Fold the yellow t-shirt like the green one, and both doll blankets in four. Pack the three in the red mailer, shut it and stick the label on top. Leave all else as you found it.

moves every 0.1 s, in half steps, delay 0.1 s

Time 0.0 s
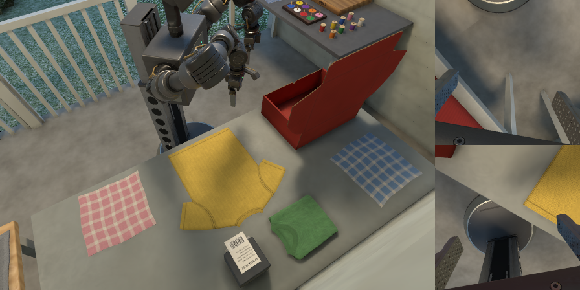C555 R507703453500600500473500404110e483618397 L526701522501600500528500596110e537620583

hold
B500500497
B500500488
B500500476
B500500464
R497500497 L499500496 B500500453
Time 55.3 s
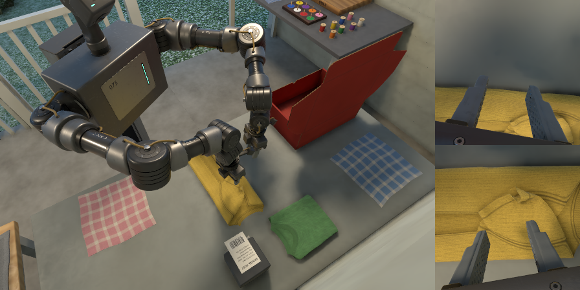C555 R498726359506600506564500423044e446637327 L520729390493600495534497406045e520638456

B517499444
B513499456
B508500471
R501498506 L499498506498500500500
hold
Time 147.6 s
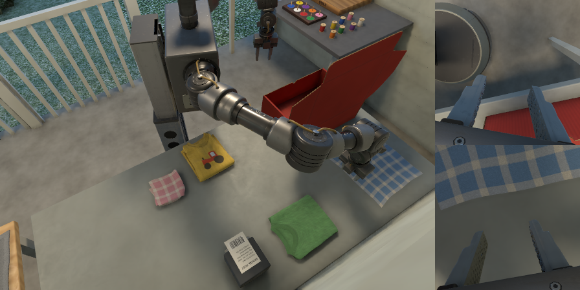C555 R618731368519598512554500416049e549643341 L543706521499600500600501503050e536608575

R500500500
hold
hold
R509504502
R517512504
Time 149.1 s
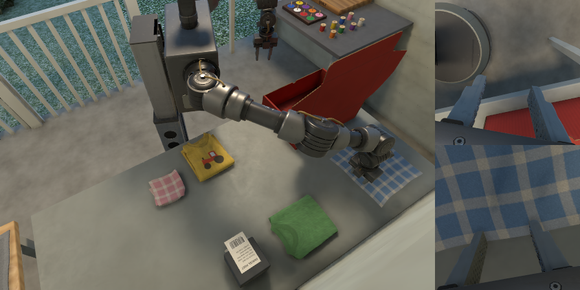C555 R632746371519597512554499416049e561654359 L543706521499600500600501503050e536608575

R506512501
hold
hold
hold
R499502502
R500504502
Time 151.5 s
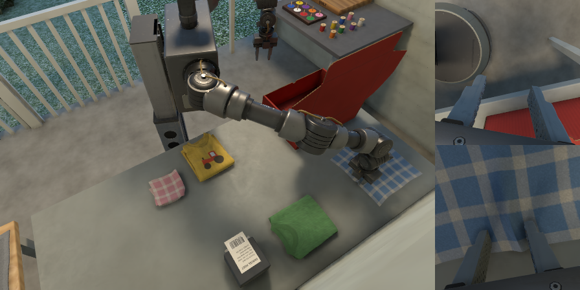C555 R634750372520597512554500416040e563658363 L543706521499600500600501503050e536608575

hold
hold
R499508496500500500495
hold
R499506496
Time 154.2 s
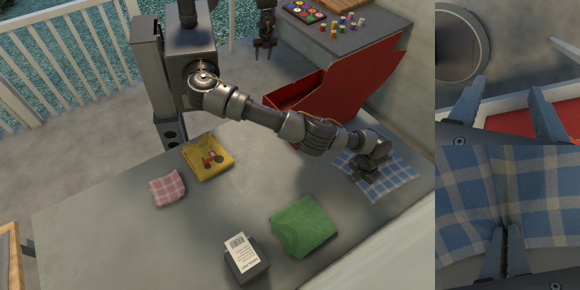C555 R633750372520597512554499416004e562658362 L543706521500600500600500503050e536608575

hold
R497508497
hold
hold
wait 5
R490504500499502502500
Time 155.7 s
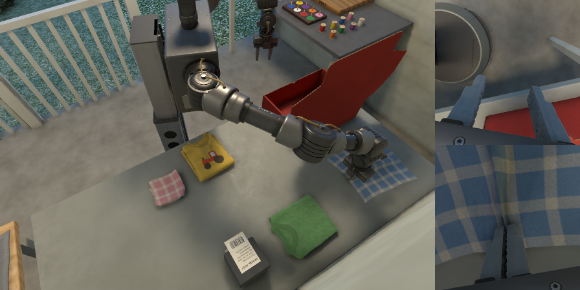C555 R627748374519597511548500412002e559656355 L543706521499600500600501503050e536608575

R457486516502512501500
R457492516503510503500
R455494517503508503500
R453496517502508501500
R453496517502508501500
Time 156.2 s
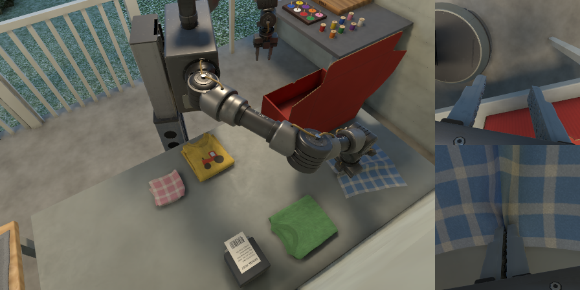C555 R616746378519598511541503409002e553654346 L543706521499600500600501503050e536608575

R453496517502508501500e482494477
R454498515500506502500
R454498515500506502500
R451500511502506501500
R453498509502506501500
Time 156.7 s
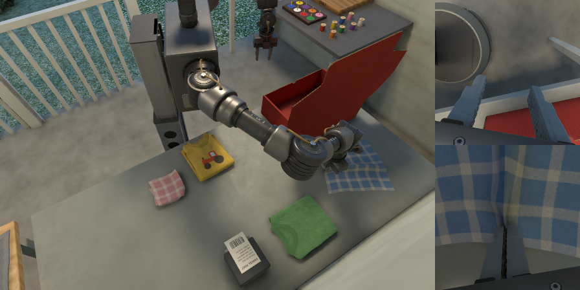C555 R604745382518598511535504406002e548653340 L543706521499600500600501503050e536607575

R454498505
R454498505500502500500
R453498501
R451498501
R450498497
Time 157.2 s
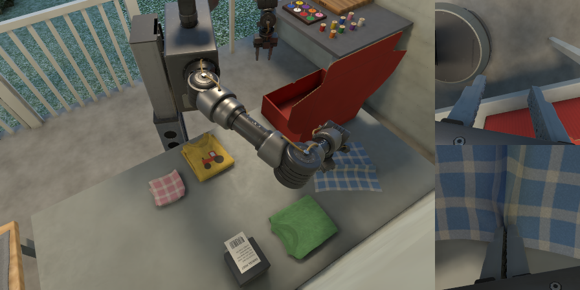C555 R592744383519598511533504406002e542654334 L543706521499600500600501503050e536607575

R450500497
R450500495
R453500492e474494477
R461500493e479492482
R470500495
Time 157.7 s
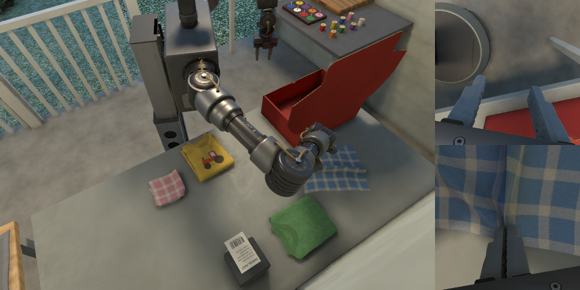C555 R580744382519598511533504406002e536654328 L543706521499600500600501503050e536608575

R483498496
hold
R500500500
hold
hold
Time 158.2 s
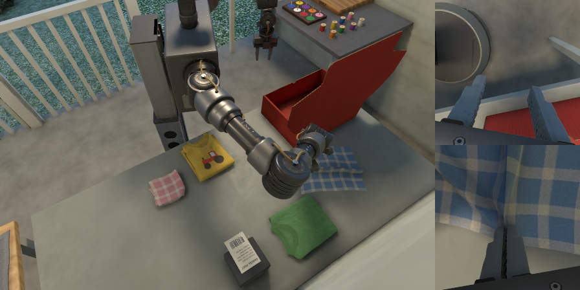C555 R577744381519598511533505406002e533653326 L543706521499600500600501503050e536608575

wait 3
R490500500
R479498499500496500500
R467498498498492500500
R458496495498490500500
R452498495498490500500
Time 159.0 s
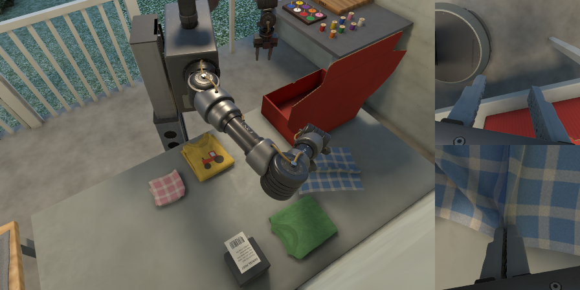C555 R574744381518598511535504407002e532653325 L543706521499600500600501503050e536608575

R452498495498490500500
R452498495498490500500
R451498493498488500500
R451498491496486501500
R452500489496482501500
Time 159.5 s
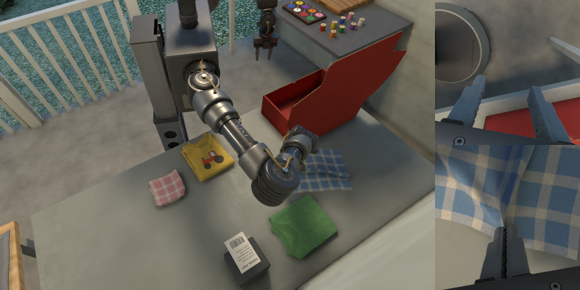C555 R562744379517598511544502410002e525653321 L543706521499600500600501503050e536608575

R454500488496480501500
R454500488496480501500
R452500487494480501500
R454500486494480499500
R462500488496484499500
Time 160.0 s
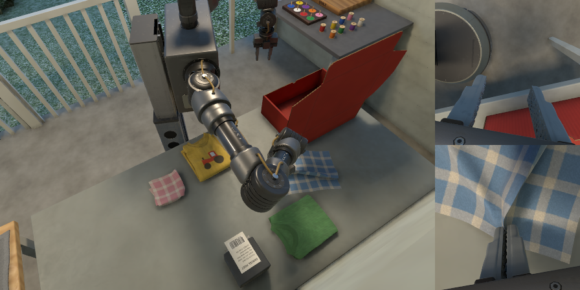C555 R550743376515598510558499418002e518653317 L543706521499600500600501503050e536608575

R471500490498488500500
hold
hold
R500500500
hold
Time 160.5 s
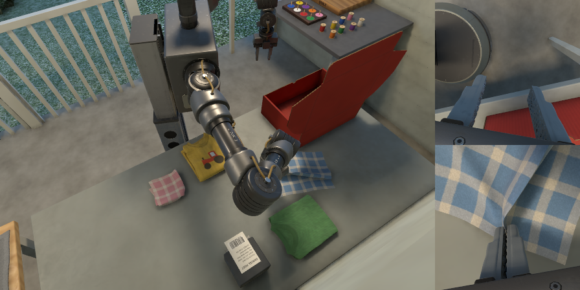C555 R544744374514599509565498424002e513653315 L543706521499600500600501503050e536608575

hold
hold
B500500496
B498500486
B495500471
R498500499 B493500456
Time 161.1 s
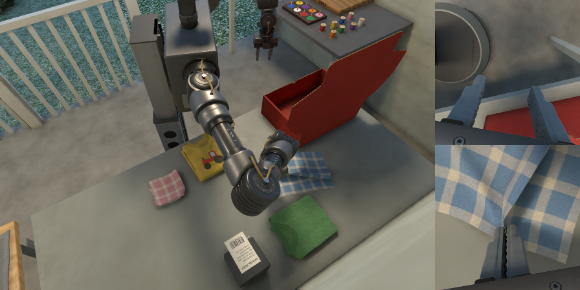C555 R543744373514599509563498423002e511653314 L544706520499600500600501502050e537608574

R495500497 L497498495 B491500443
R495500497 B490501434
B489501427
L500500500 B488501426
B488501429
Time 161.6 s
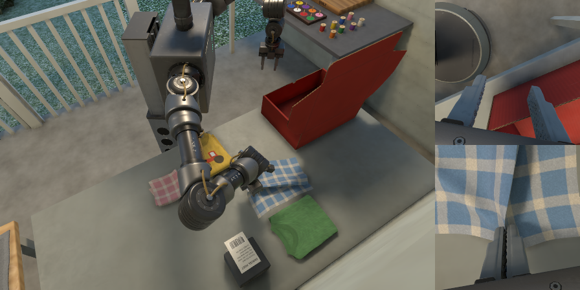C555 R516744356516599506546498411002e473653305 L549706499499600500598501481050e554608553

B489501432
B491501440
B492500452
L502500501 B494500466
B497500481
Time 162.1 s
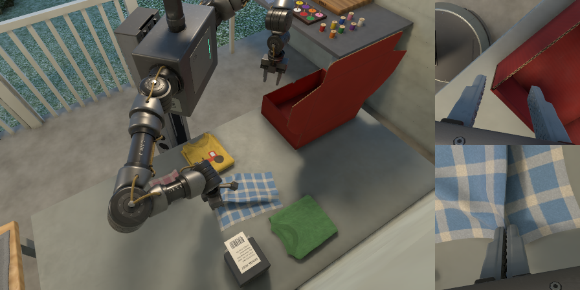C555 R484744344517598502525498403002e430653304 L548706476499600500591501459050e566608528

R502498501 L501500504
R504500501
R504500501
hold
L498498500
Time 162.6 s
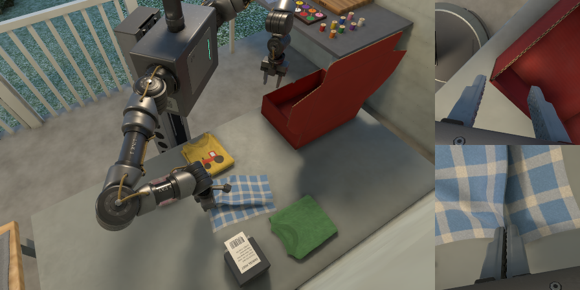C555 R480744343517599501521498402002e425653305 L548706473499600500590501456050e567608524

hold
hold
hold
hold
R502500501 B500500499
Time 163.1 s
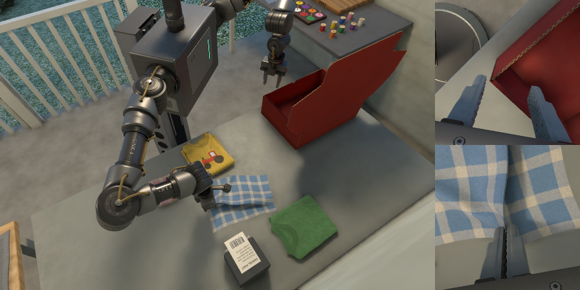C555 R480744343517599501521498402002e425653305 L548706473499600500590501456050e567608524

R504500501 B500500498
L500500498 B499500496
R506500501500498500500 L501500496 B499500495
R506500501 L499500494500502500500 B499500494
R511500502 B499500493
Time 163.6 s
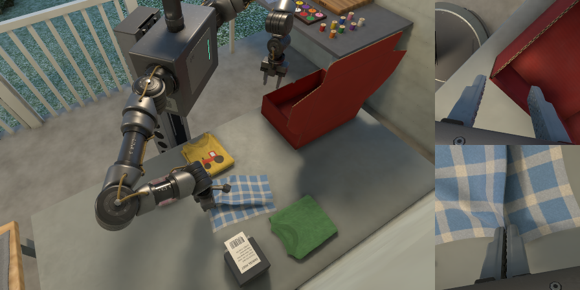C555 R479744343517599501521498402002e424653305 L548706471499600500589501455050e567608523

R513500501500498500500 L501500496 B499500491
R515498503 L501500496500502500500 B498500490
R515498503500498500500 L501500496 B498500490
R517500504500496500500 L499500496 B498500489
R522500505500496500500 B498500488
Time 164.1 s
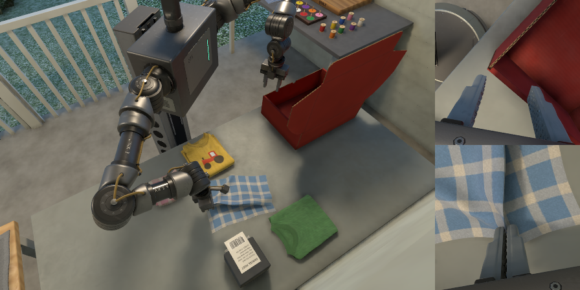C555 R478743342517599501520498402002e422653306 L547706467499600500587501450050e568608518

R526500504500496500500 L499500496 B498500486
R528500504500496500500 L499500496500502500500 B498500486
R528500506500494500500 L499500496 B497500485
R530500505500494500500 B497500484
R530498507500494500500 L499498496 B497500482
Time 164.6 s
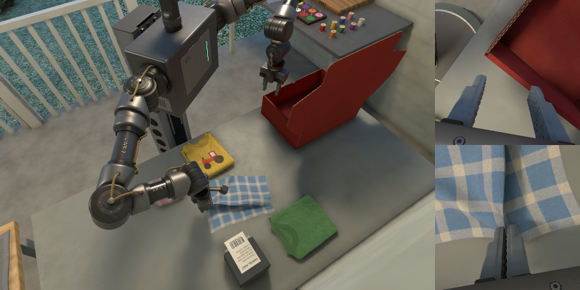C555 R477744342517599501519498402002e420654306 L546706461499600500584501445050e569608511

R532500507500494500500 B497500482
R536500506500494500500 L501500496 B497500481
R539500507500492500500 L500500498500502500500 B497500481
R541498507500492498500 L500500498 B497500480
R543498508500492498500 L500500498 B496500479
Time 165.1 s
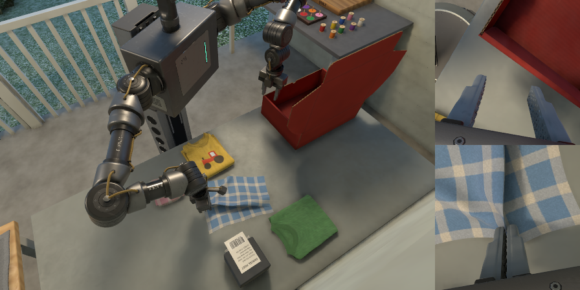C555 R476744342517599501519498402002e417655308 L544706454499600500579501439050e571608502

R543500508500492500500 L499500496 B496500478
R543500508500492500500 B496500477
R545500508500492500500 B496500477
R549500507500492500500e554494502 L500500498 B496500477
R551498509500490500500 B496500476
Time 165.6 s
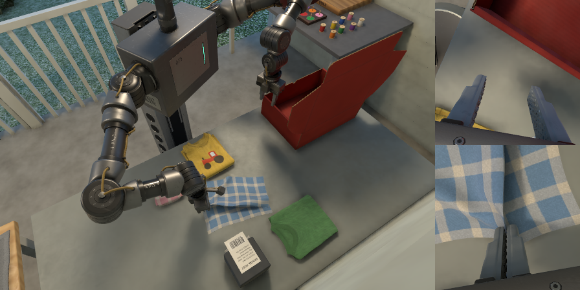C555 R475744341517599501517498402002e414656311 L540706445499600500574501433050e571608492

R549498509500490500500 L500500498500502500500 B496500475
R550500511500490500500 B496500475
R552500511500490498500 B496500475
R554500510500490498500 B496500475
R554500510500490500500 L500500500 B496500475
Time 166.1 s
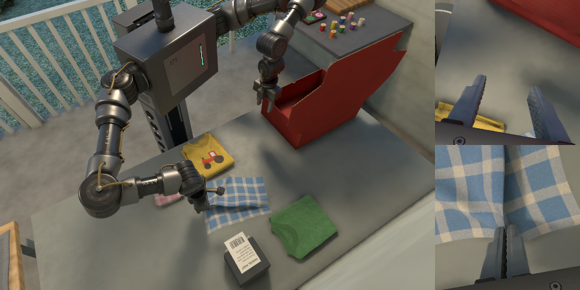C555 R474744341517598501517498402002e411655315 L536706437499600501567501426050e571608480

R554500510500490500500 B496500474
R554498510500490500500 L500500498 B495500474
R554498510498490500500 B495500474
R556498510498490500500 B496500474
R556500510500490500500 B496500474
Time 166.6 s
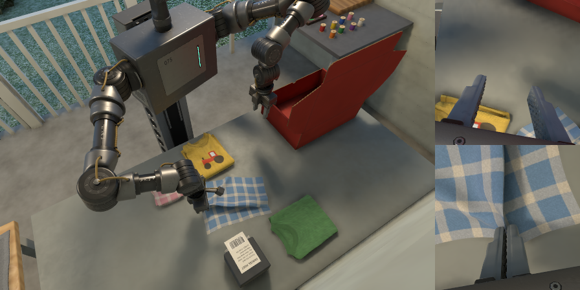C555 R474744341517599500517498401002e408656320 L530706429500600501559501420050e569608468

R556500510500490500500 B496500474
R556500510500490498500 B495500474
R554498512500490498500 B495500474
R554500512500490500500e556494510 B496500475
R554500510500490500500 B496500476
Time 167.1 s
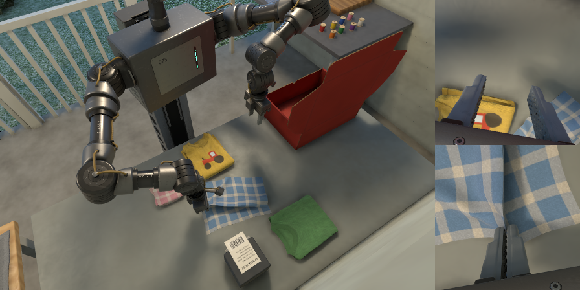C555 R473744341517598501516498401002e406657326 L524706421500600501551501414050e567608457

R555500508500488500500 L502500501 B496500476
R554500510500490500500 B496500476
R552498511500490498500 B496500476
R552498511500490498500 B496500476
R550500511500490500500 L500500502 B496500478
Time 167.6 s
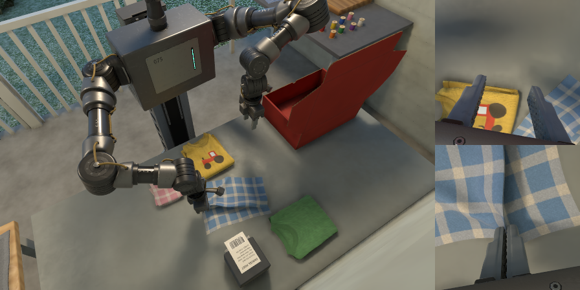C555 R474744341517598501517498401002e405656332 L518706415500600501544501410050e564608447

R550500511500490500500 B496500479
R550500511498492500500 L503500503500498500500 B496500479
R547498509498492500500 B497500479
R543500508500492500500 L500500502 B497500480
R543500507500492500500 L500500502 B497500480
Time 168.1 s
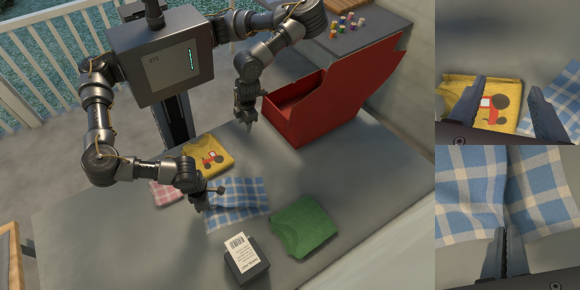C555 R474743341517599500517497402002e405656338 L513706410500600501537501407050e560608438

R543500508500492498500 B497500482
R541498509500492498500 L503500503 B497500483
R541500509500492500500 L503500503 B497500483
R537500508500492500500 L503500503500498500500 B497500484
R535500508500494500500 L503500503 B497500486
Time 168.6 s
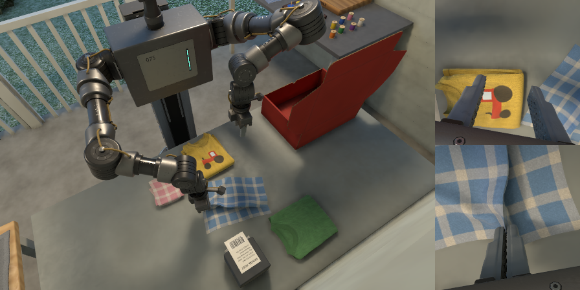C555 R475744341517599501518498402002e405656344 L508706407500600501531501405050e557608431

R532500507500494500500e538492512 L503500503 B498500487
R533500509500494500500 B498500487
R530498505500494500500 L502500501 B498500488
R526500506500496500500 L503500503500498500500 B498500489
R526498504498496500500 B499500491
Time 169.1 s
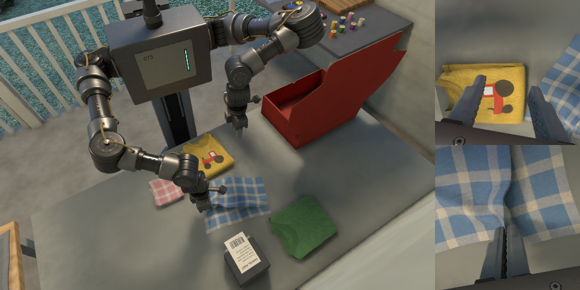C555 R476744342517599501519498402002e407655349 L505706405500600501528501404050e555608427

R524500505500496500500 L503500503 B499500492
R522500505500496500500 L503500503 B499500493
R517500504500496500500 L505500503 B499500494
R515498505 L503500503500498500500 B499500495
R513498503500498498500 L503500503 B499500496
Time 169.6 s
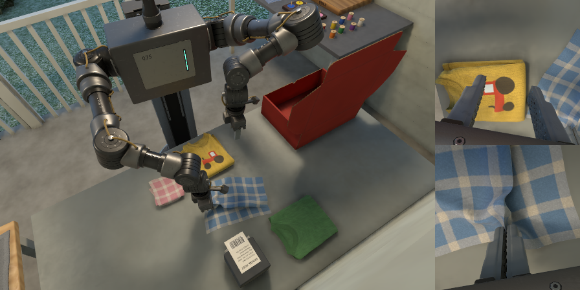C555 R478744342517599501520498402002e409655353 L503706404500600501526501403050e554608424

R511500504500498500500 L503500503
R509500504500498500500 L503500503 B500500499
R507500503 L503500503500498500500
R504500501 L503500503
R502500501
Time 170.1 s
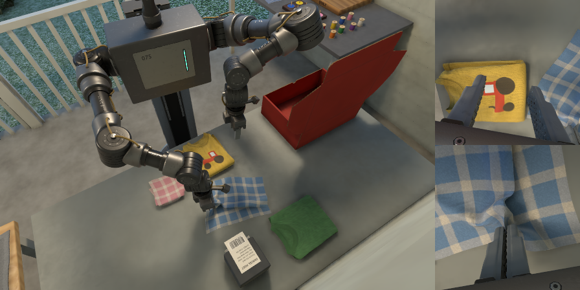C555 R479743343517599501521498402002e411655354 L503706404500600501527501404050e554608424

hold
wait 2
R495500495500498500500 L500502490
R487500489 L499504480499498502500
R479500482502496501500 L498506466499496502500
R474502477503494503500 L498506455499494502500
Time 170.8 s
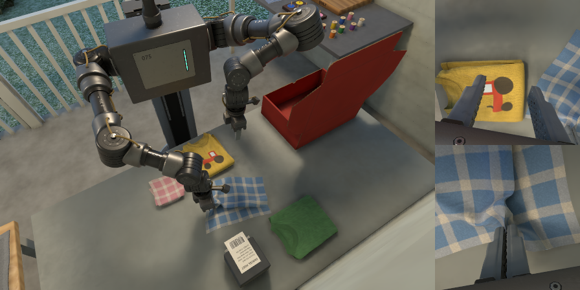C555 R478744342517599501522498402002e410655354 L503707403499600500527501404050e554609424

R472502476503492503500 L499508451499494502500
R470502476503492503500 L501508451497494505500
R470500476501492504500 L501510451497494505500
R470500478501492504500 L501510451497494503500
R470502478502494501500 L501510451497494503500
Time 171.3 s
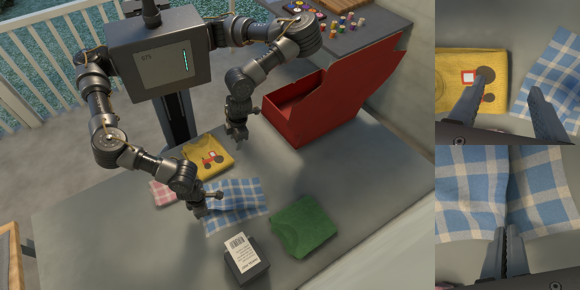C555 R471744336514599505528500404002e408655353 L503709391496600499532500405050e553613421

R468504479502494501500 L500510449497494503500
R468504479500492502500 L500512449497496503500e486508485
R471502480500492502500 L501512452
R471500480500494502500 L503512452499498502500
R471502480499494502500 L503512452
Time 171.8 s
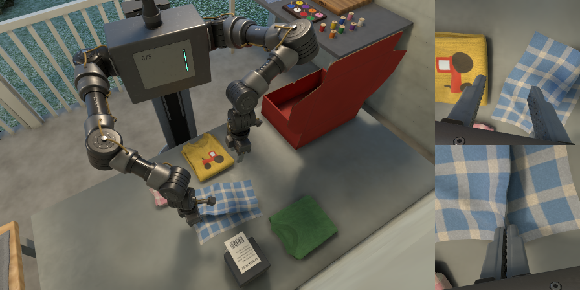C555 R464745331512599506534502406002e404654352 L504711379494600497536499407050e550615417

R471502480499494502500 L505514452499500502500
R471502482499494502500 L503514452
R471502482499494502500 L504514454499500502500
R471504482499494502500 L505514452
R471504480498494500500 L505516452496500501500
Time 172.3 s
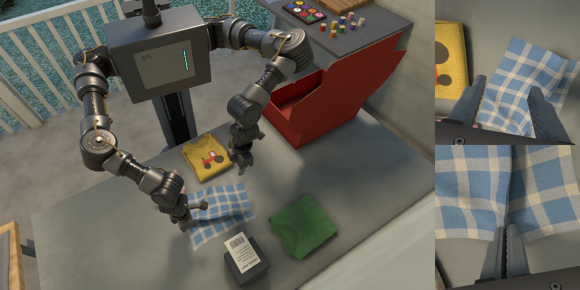C555 R457745326510599506538502408002e400653350 L504715367492600497536500407050e547620412

R471502482498494500500 L504516454
R476502487 L504512462498500500500
R484500491500496502500 L504508472
R491500496 L503506485
L501502496
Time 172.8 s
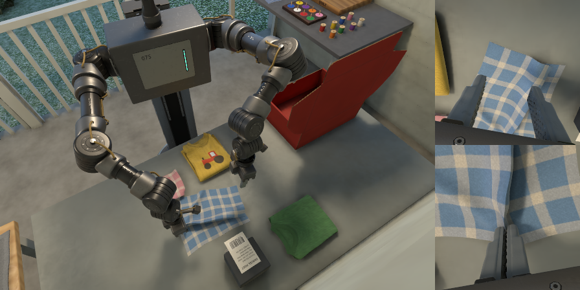C555 R451746322509599506542501409002e397653349 L506718356491600496536499407050e542624408

hold
hold
hold
hold
L498510499500500500496
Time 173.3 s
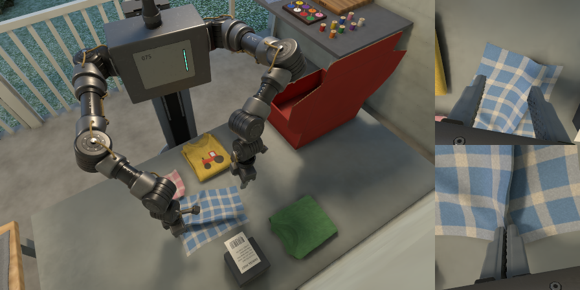C555 R450746322509599506543501410002e397653349 L506718356491600495536499407050e542624408

L493520497500500500487
L489536496
L488544494500500500490e482524484
L488552494501500498500e479530482
L488550494501500498491e479534482
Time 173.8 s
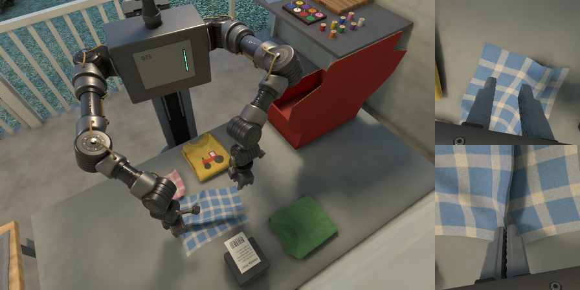C555 R450746322509599506543501410002e397653349 L504726355491600496536499407027e540628406

L487552497e482538484
L488552494500498498492
L491552496
L493552496500500498500
L493552497
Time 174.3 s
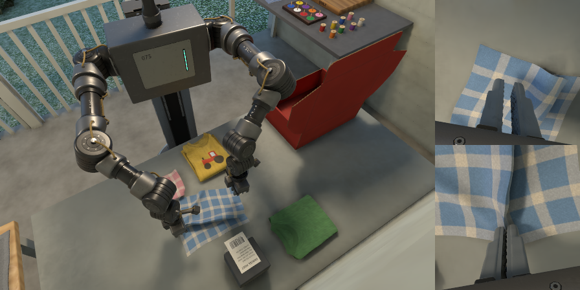C555 R450746322509599506543501410002e397653349 L501739353493600496537499407010e535637402

L493550497
L496542499
L498530499
L500516500
hold
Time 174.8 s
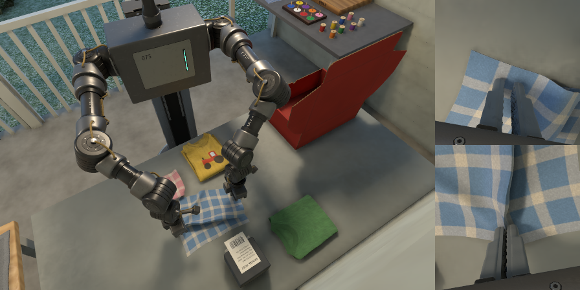C555 R450746322509599506543501410002e397653349 L500749353493600496536499407010e532646400

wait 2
L500502500
L500504500
hold
L500504500
L500504500
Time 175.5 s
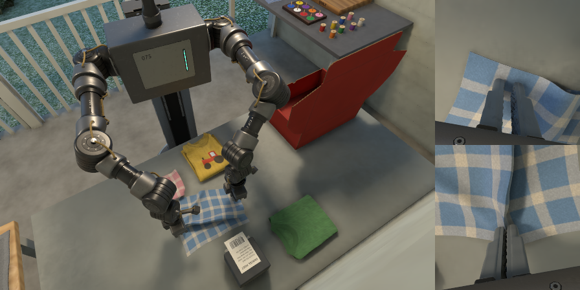C555 R450746322509599506543501410002e397653349 L500750353493600496536499407010e532647400

L498506500
hold
hold
L497506505
L489504515
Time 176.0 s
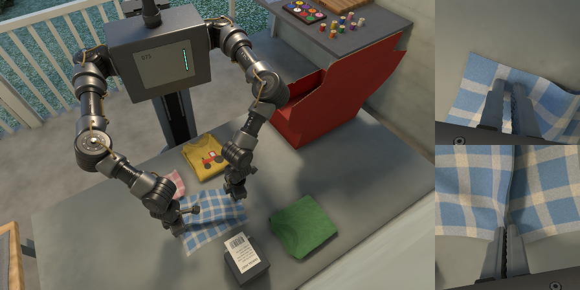C555 R450746322509599506543501410002e397653349 L500750353494600496536499407010e532647400

L485504524
L482504529
L482504529
L482504529
L482504529
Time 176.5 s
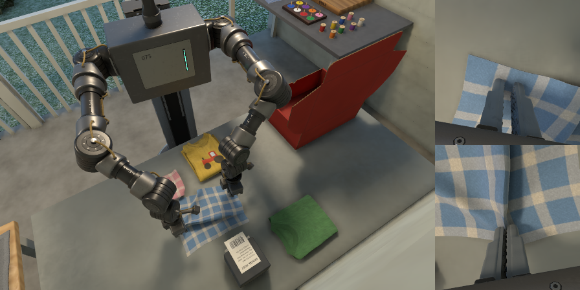C555 R450746322509599506543501410002e397653349 L496750358494600496536498407010e534647401

L482504529
L482504529
L482504529
L482504529
L482504529
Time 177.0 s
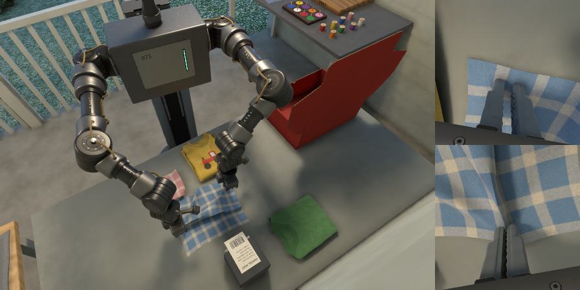C555 R450746322509599506543501410002e397653349 L492750365494600496536498407010e535647401

L482504529
L482504529
L487504524
L493504514
hold
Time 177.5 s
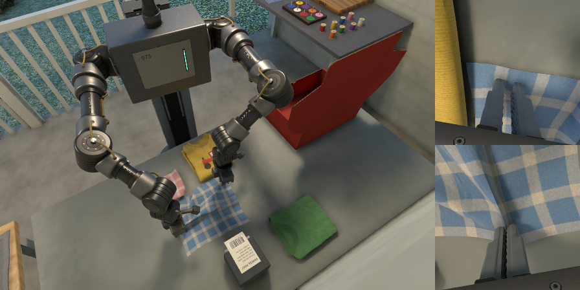C555 R450746322509599506543501410002e397653349 L488750371494600496536498407010e536647402

hold
L502490500502500500503
L503480497502500500510
L506464488
L511458485502498500511
L515456478502496501500
